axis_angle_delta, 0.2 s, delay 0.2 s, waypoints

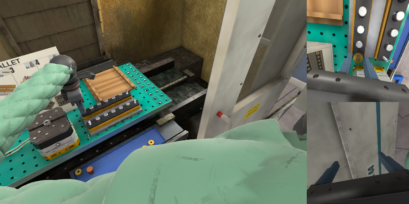R 240 -275 725, 81 8 -58, -57 -10 -81, 110. L 769 396 1018, 0 0 -100, -100 5 0, 31. Base. Camera 135 370 1568, 64 -32 -70, -49 -87 -4

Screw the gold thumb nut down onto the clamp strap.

right position: 0.0 0.0 0.0; rotation: -0.92 -0.38 0.00 0.2
left position: -0.1 0.1 0.0; rotation: 0.00 0.00 1.00 52.7
base: 0.0 0.0 0.0
